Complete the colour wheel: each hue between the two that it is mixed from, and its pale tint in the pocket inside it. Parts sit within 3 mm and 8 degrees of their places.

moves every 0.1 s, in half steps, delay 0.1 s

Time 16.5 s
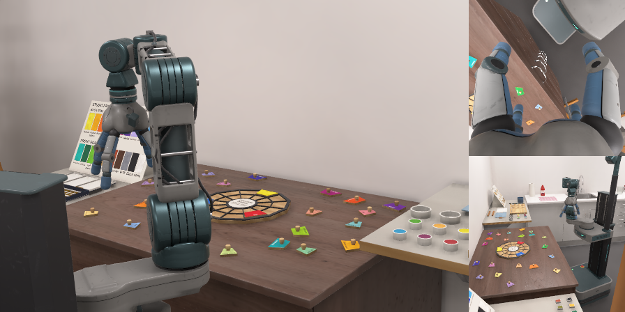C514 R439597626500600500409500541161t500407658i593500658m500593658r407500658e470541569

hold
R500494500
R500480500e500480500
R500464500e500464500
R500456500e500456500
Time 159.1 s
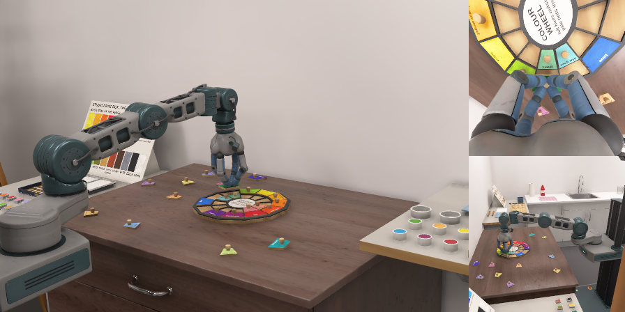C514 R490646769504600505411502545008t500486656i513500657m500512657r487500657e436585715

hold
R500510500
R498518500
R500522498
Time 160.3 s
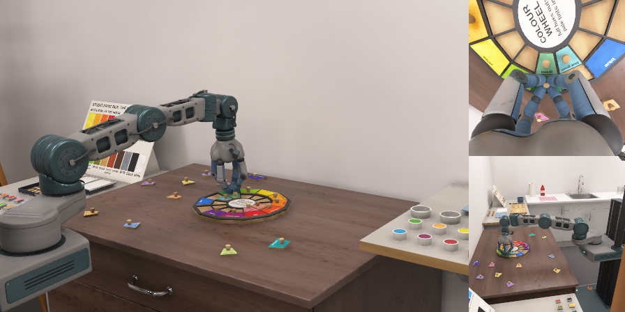C514 R490652768504600505411501545012t500483656i514500656m500514657r484500657e435587715

R496468501500498500500t500493501i509500501m500509501r493500500
R482468503498492500500t500491500i511500500m500511500r490500500
R458478504498482500500t500495500i506500500r494500500e465490507
R425486511496472501500t500491500i510500500m500510500r490500500e435484513
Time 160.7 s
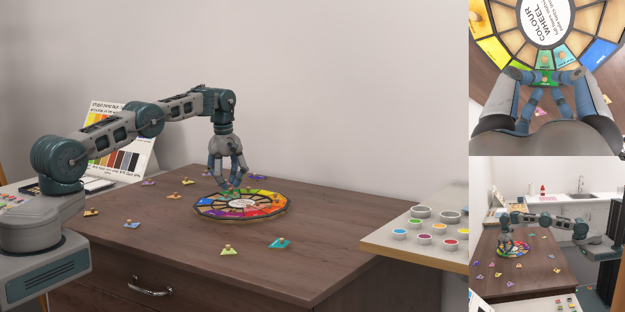C514 R488646768504600505409502542034t500473657i526500657m500526657r474500657e434584715

R399490514494464501500e411478515
R379492517494460501500e397476515
R369500516494458503500e398478508
R381504515494458503500e412482506
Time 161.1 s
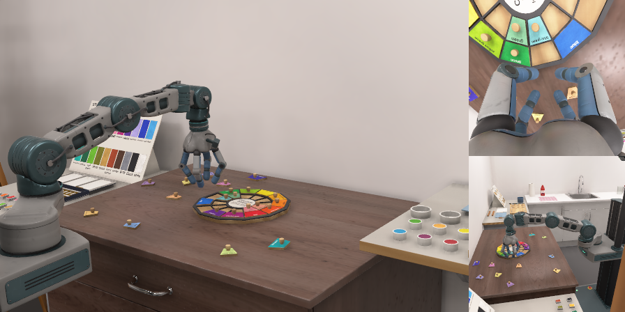C514 R466644771502600503401502517049t500466657i534500657m500534657r466500657e417580718

R403506512494464503500e430484504
R434506507496474503500e454492500
R458508504498482500500
R480506503498492500500
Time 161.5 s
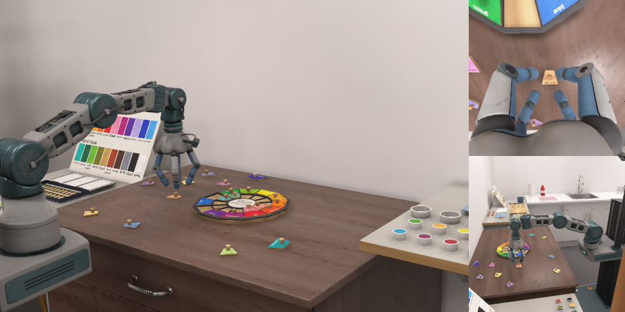C514 R448646773501600501400501493050t500466657i535500657m500534657r466500657e402577718

hold
hold
hold
hold
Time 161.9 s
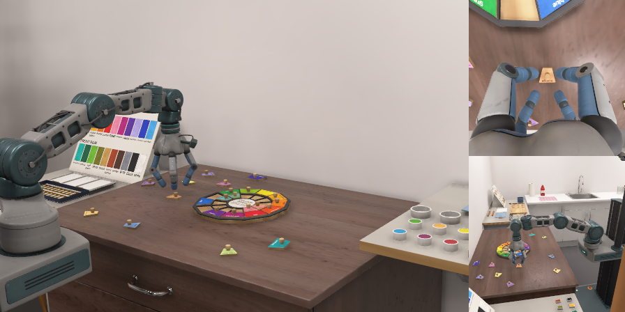C514 R446646774500600500400500491050t500466657i535500657m500534657r466500657e400577718

R504520497
R505540495500498500500t500506500i494500500m500494500r506500500
R505542495t500512500i488500500m500488500r512500500
R504528497t500512500i488500500m500488500r512500500
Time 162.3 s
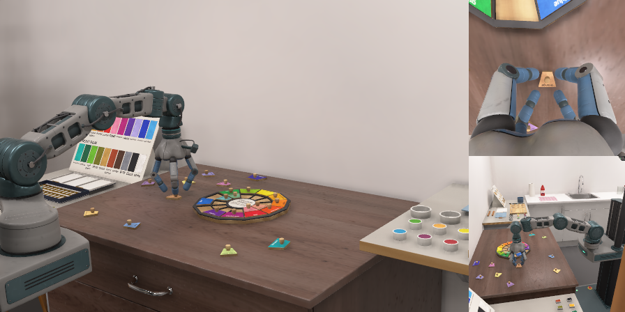C514 R447652773500600500400500491044t500469657i532500657m500532657r468500657e400579718

R502514498t500512500i488500500m500488500r512500500
R500508500t500512500i488500500m500488500r512500500
R498504500t500506500i493500500m500494500r506500500
Rt500504498i494500497m500493497r506500497
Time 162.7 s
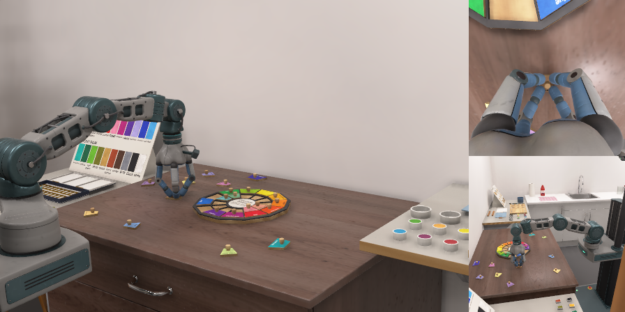C514 R447654773500600500400500490013t500485658i517500658m500517658r483500658e401580718

R500502498t500507496i489500494m500488494r512500494
R500498498t500510495i485500492m500484492r516500492
R500486500m500486493r514500494
R504476499500504500500i487500494
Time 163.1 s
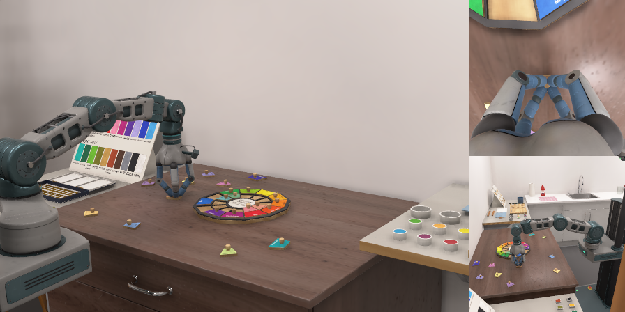C514 R447654773500600500400500490007t500487656i513500656m500513656r487500656e400580718

R515464494500518500500r513500493
R527456488500536500500
R545462477500560500500e527496492
R561472471500576500500
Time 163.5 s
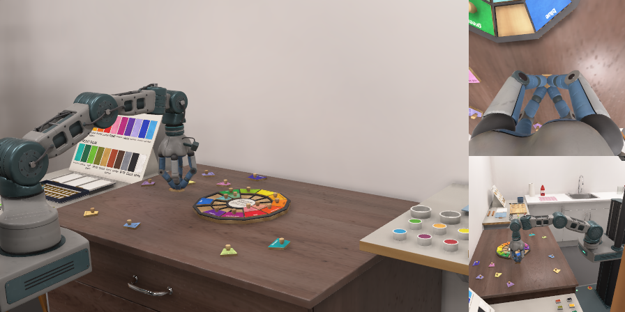C514 R451647771501600500400501509007t500487656i513500656m500513656r487500657e402577717

R578484463500588500500
R587490459502596500500
R593496455502600500500
R594498450502598500500e564516481
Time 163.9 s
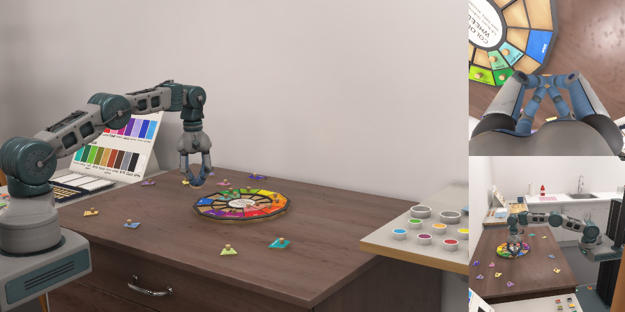C514 R467643763501600500426501568007t500487656i513500656m500513656r487500656e412578715

R596498450502598500500
R598500450502598500500e576502477
R598500452502600502500
R598498452502600502500
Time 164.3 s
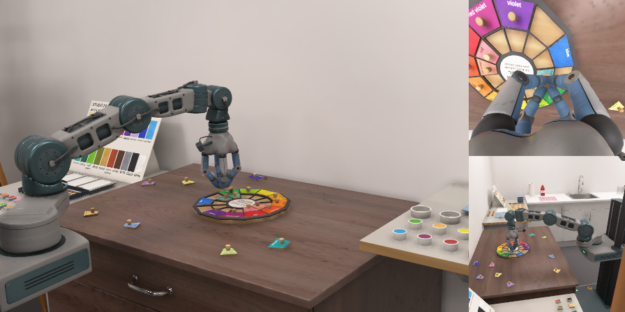C514 R487643753501600500489500599007t500487656i513500656m500513656r487500656e426580711

R594498452502598500500
R586502453502596500500
R573506461502590500500
R559508472502580500500e555502474
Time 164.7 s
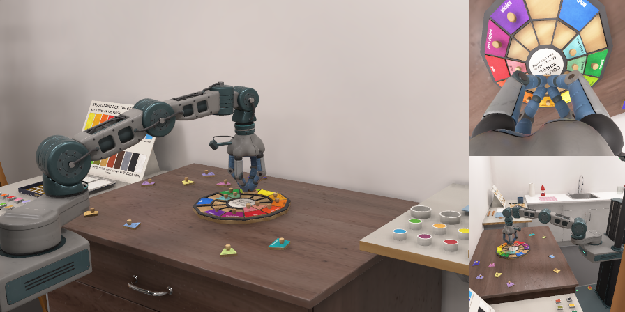C514 R506643743501600500556499583007t500487656i513500656m500513656r487500657e443582705

R540512482502560500500e537498479
R527512488502538500500
R513510494502518500500
hold
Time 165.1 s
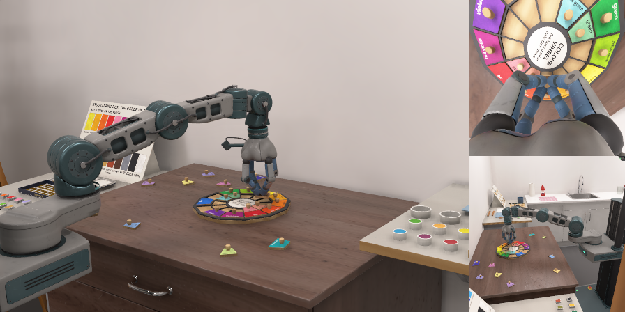C514 R514646740501600501583499556007t500487656i513500656m500513656r487500657e452583701

hold
hold
R500500500500500500500
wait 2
R500510500
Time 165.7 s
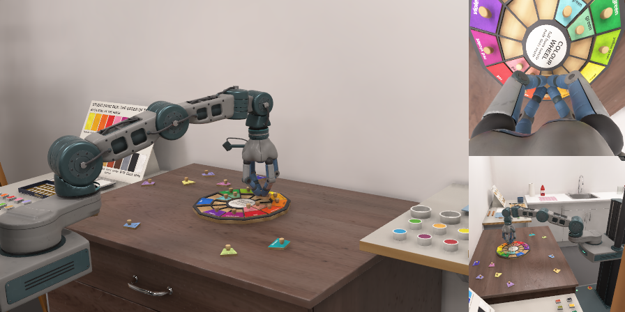C514 R514646740501600501584498555007t500487656i513500656m500513656r487500657e452583701

R502520498500502500500
R502524498
R500520500
R500514500
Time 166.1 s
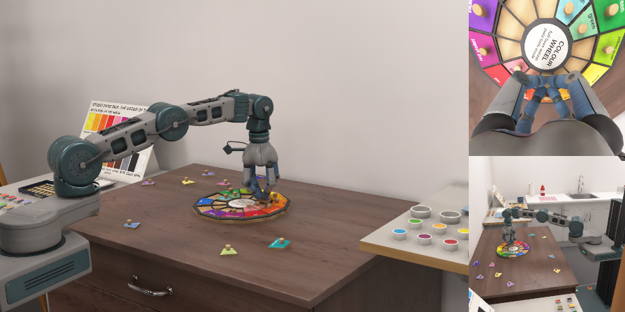C514 R514649740501600501584499554007t500487656i513500656m500513656r487500657e452584701

R500510500t500506497i490500495m500490495r510500494
R502508500t500502499i497500498m500497498r504500498
Rt500499500i501500500m500501500r499500500
R500500500t500497500i503500500m500503500r497500500
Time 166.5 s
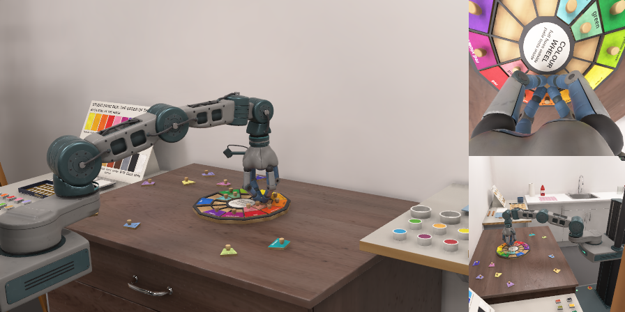C514 R514652740501600501584498554008t500487656i514500656m500514657r487500656e452585701

R500496500t500495500i505500500m500505500r495500500
R502482500t500490500i510500500m500510500r489500500
R501468496t500493501i507500501m500507501r492500501
R503468481498502500500t500493501i507500501m500507501r492500501
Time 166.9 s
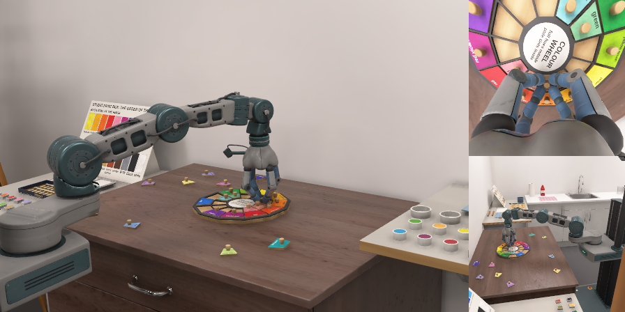C514 R514650740501600501584499554019t500481656i519500657m500519657r481500657e452584701

R503478465498504500500t500494501i506500501m500506501r494500501
R506486443498506500500m500505500r495500500
R509488420500508500500t500495500i505500500m500505500r495500500e486474470
R512490399500508500500e486476460
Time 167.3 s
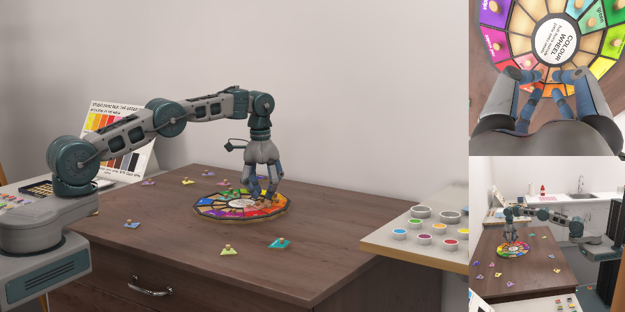C514 R515645733501600500585499552036t500473658i527500658m500527658r473500658e451580698

R514494385500508500500t500496500i504500500m500504500r496500500
R515498375498510502500i503500500
R518500370498510502500t500496500i504500500m500504500r496500500
R520502368498510500500
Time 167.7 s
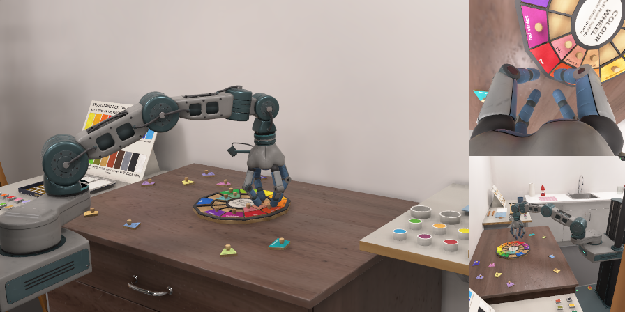C514 R518644710501600501588499547045t500468658i531500658m500531658r469500658e449574688

R518502370498510500500
R515500379498510500500e511494448
R514502387500510502500e511502450
R511506406500510502500e512504454
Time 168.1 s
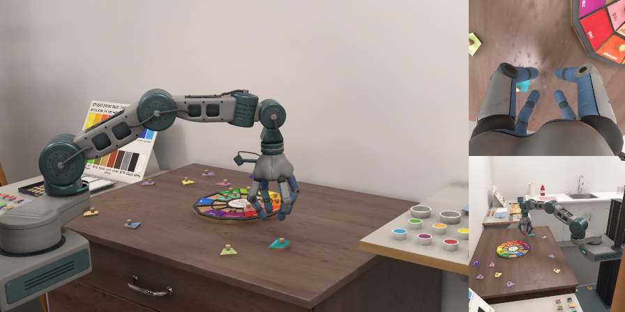C514 R522644683501600500592499540050t500465658i534500658m500534658r466500658e450572676

R507510424498508500500
R505514447498506500500
R505508467
R501508482500502500500
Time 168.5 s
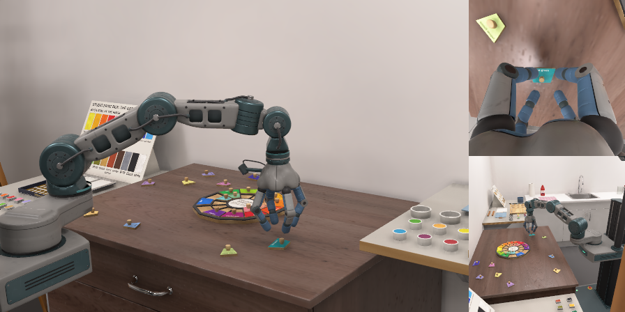C514 R524646666500600500594500535050t500465658i534500658m500534658r466500658e452572668

hold
hold
hold
hold
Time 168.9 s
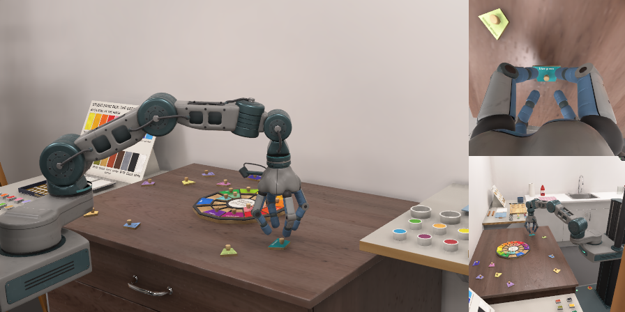C514 R524647664500600500594500534050t500465658i534500658m500534658r466500658e452572667

R502518500
R502536500t500506500i494500500m500493500r506500500
R502538498t500512500i488500500m500487500r512500500
R502526498t500512500i488500500m500487500r512500500
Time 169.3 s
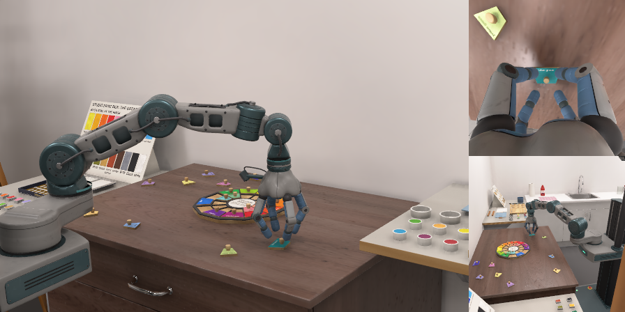C514 R524651664500600500594500534048t500466658i533500658m500533658r467500658e453574667

R500514498t500513500i487500500m500487500r513500500
R500506500t500513500i487500500m500487500r513500500
R500504500t500502499i496500499m500496499r504500499
Rt500506497i491500496m500490496r509500496
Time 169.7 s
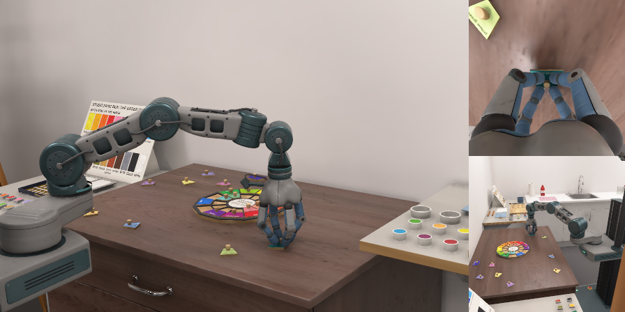C514 R525654664500600500594500534015t500483658i518500658m500517658r482500658e454575667

Rt500509496i487500493m500486493r513500493
R500498500t500511495i485500492m500485492r515500492
R500486500t500509496r513500493
R499476504i487500493
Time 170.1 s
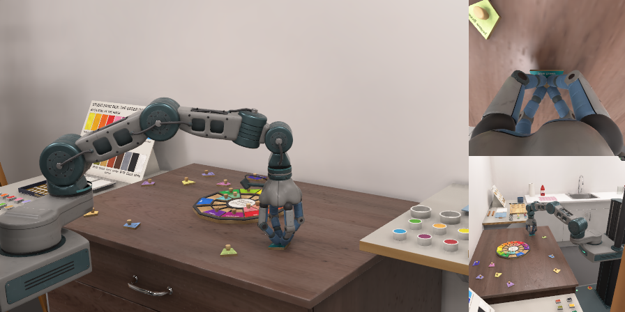C514 R525654664500600500594500534008t500486657i513500656m500513657r487500656e454575667

R492462515500502500500
R484456533500504500500
R473460552500506500500e470484529
R466470572500508500500
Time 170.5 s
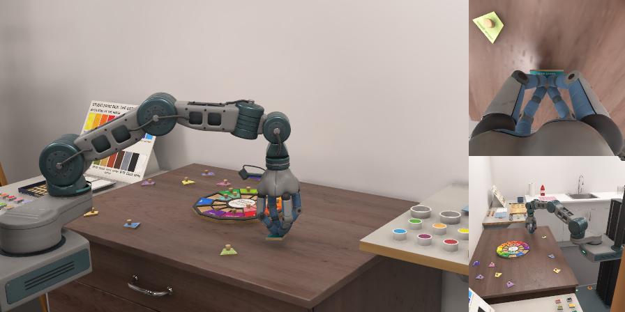C514 R523648667500600500595500533007t500486657i513500656m500512656r487500656e451572669

R458480591500508500500
R452490606500508502500
R446498619500510502500
R443502625500510500500
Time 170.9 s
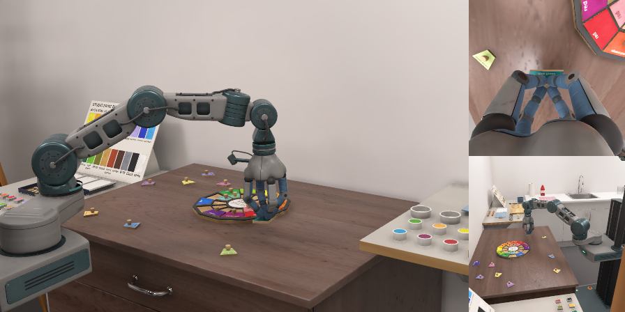C514 R515643685500600500596500527007t500486657i513500656m500512656r487500656e443569678

R439504628500508500500e456504561
R439502628500508500500
R437500626500510500500
R437500624500510500500
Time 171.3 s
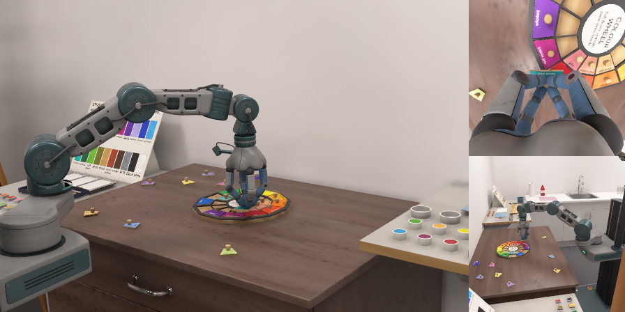C514 R502644711500600500598500521007t500486657i513500656m500512656r487500656e434568690

R441500624500510500500
R445500625500508502500
R450500618502508502500e485524551
R453500608502508500500
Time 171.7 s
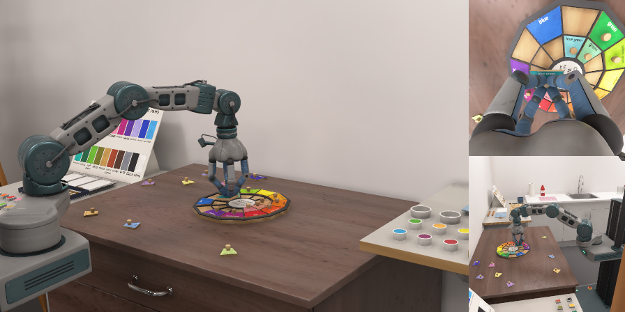C514 R489644738500600499599500513007t500486657i513500656m500512656r487500656e427569703

R456504591502508500500
R468508571500508500500
R480512547500506500500
R488512530502504500500
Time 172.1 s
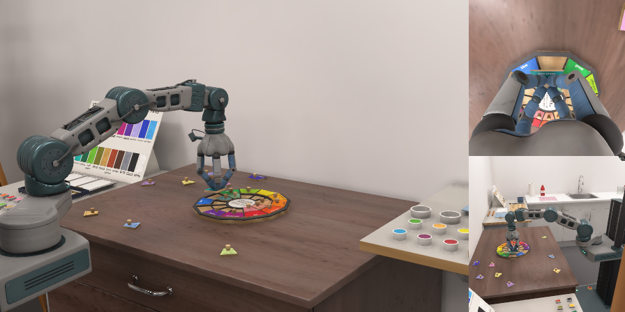C514 R480644757500600499600500507007t500486657i513500656m500512656r487500656e425574712

R494508513
R499502504
hold
hold
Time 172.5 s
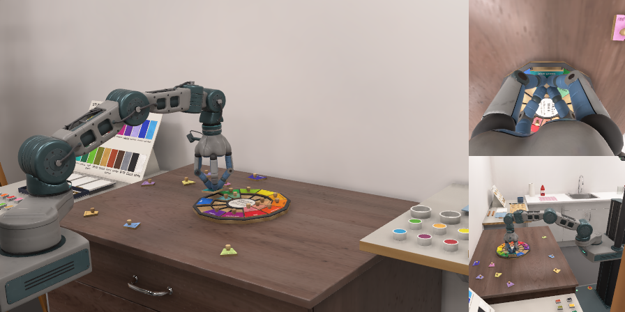C514 R479646761500600500600500505007t500486657i513500656m500512656r487500656e425575714

R502510498
R502520498
R502524500
R502518500
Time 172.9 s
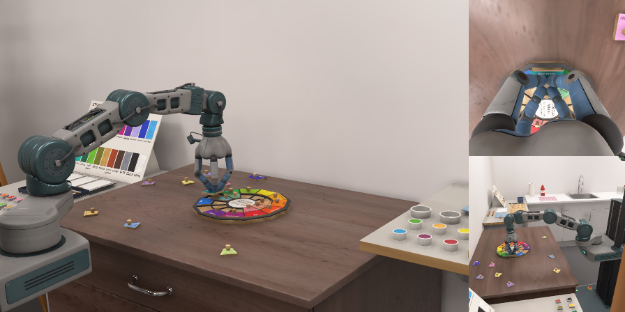C514 R479648761500600500600500506007t500486657i513500656m500512656r487500656e425576714

R500514498
R500510498t500507497i491501496m500490495r509501496
R500508500t500502499i497500499m500496499r503500499
Rt500499500i501500500m500501500r499500500
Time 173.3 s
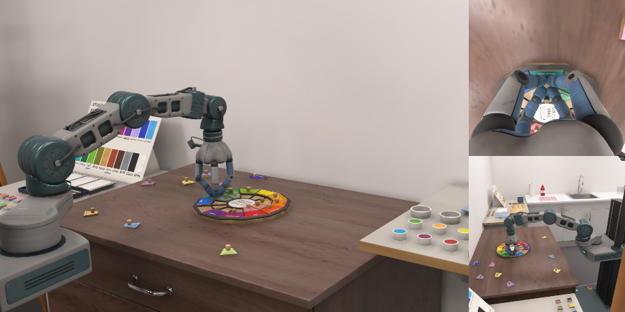C514 R479651761500600500600500506007t500486657i513500656m500513656r487500656e425577714

R500500500t500497500i503500500m500503500r497500500
R500496500t500495500i505500500m500505500r495500500
R498482500t500490500i510500500m500511500r490500500
R498468498500498500500t500493500i507500500m500508500r493500500
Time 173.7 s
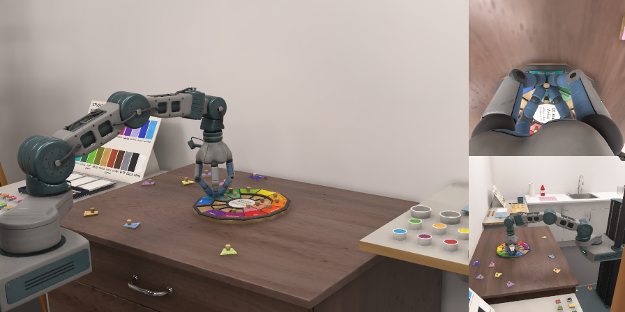C514 R479651761500600500600500506016t500482657i517500657m500517657r483500656e425577714

R486470490500484500500t500494501i507500501m500508501r493500501e481486493
R473480478500466500500t500495501i506500501m500507501r494500501e468478488
R453486464500446500500
R438490450498432500500t500495500i505500500m500505500r495500500
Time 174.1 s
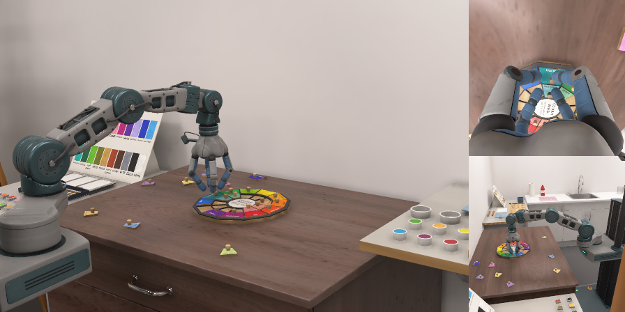C514 R475646758500600501597500522034t500473658i526500657m500527658r474500657e421573712

R422494434498420500500
R408494422498414500500t500496500i505500500m500504500r495500500
R399494413498412500500m500503500
R395494412498412500500t500496500i504500500m500504500r496500500
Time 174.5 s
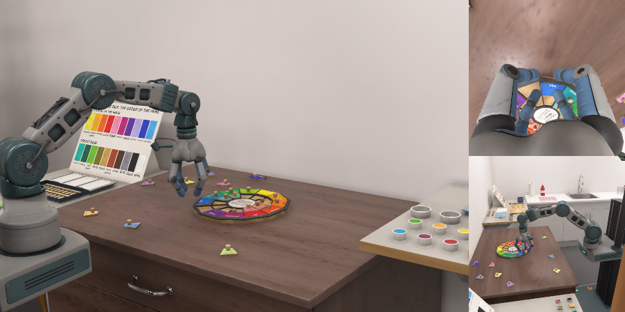C514 R458644744500600501569499572044t500469658i531500657m500531658r469500657e405561703

R393498412498412500500i503500500r497500500
R393500414498410500500e408454432
R400500419496410501500e414462437
R411500426496412501500e425466442
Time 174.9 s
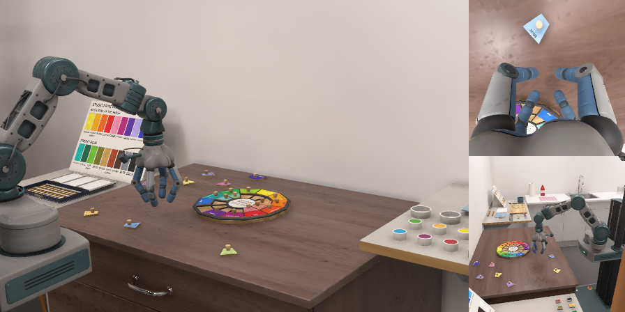C514 R436644726500600501511499599050t500465658i534500658m500534658r466500657e385549689

R427504438496420501500e441474452
R440508450498430500500e454484458
R457512466498448500500
R473512478498466500500
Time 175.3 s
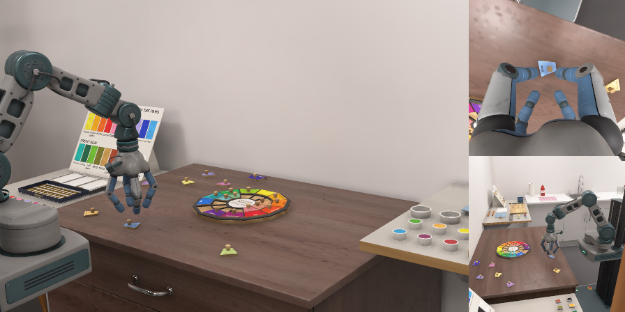C514 R422645713501600501458500591050t500465658i535500658m500534658r465500657e372543678

R488508490498482500500
hold
hold
hold
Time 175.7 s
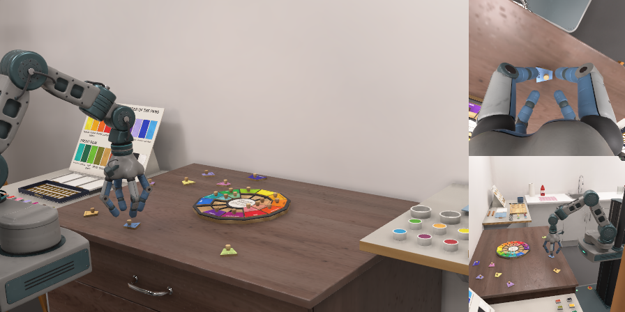C514 R419647711501600500447500585050t500465658i535500658m500534658r465500657e370543675

R502520500
R502538500t500506500i494500500m500493500r506500500
R502540500t500512500i488500500m500487500r512500500
R502526498t500513500i488500500m500487500r512500500
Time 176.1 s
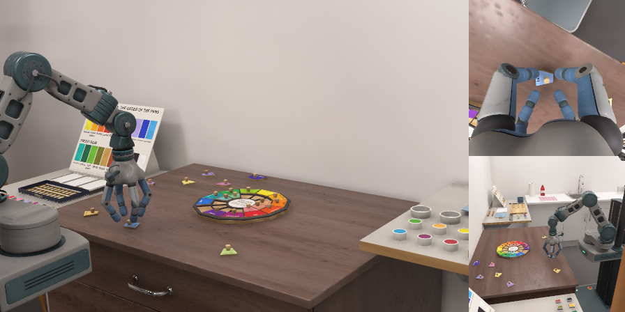C514 R420652711500600500448500585044t500468658i532500658m500531658r468500657e371544677

R502514498t500513500i487500500m500487500r512500500
R502506500t500513500i487500500m500487500r512500500
R500504500t500506500i489500500m500494500r511500500
Rt500505500i494500500m500499500r506500500
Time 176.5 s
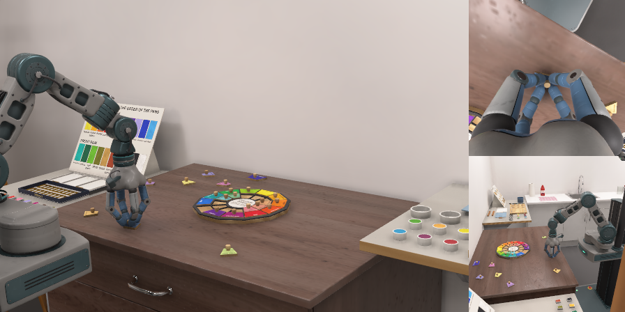C514 R420654711500600500448500585013t500485658i517500658m500517659r483500658e373545678

Rt500503498i497500498m500495497r502500498
R500500498t500507496i492500495m500489494r506500495
R500492500t500508496i490500494m500486494r509500495
R500478502500502500500i490500494m500489495r510500495
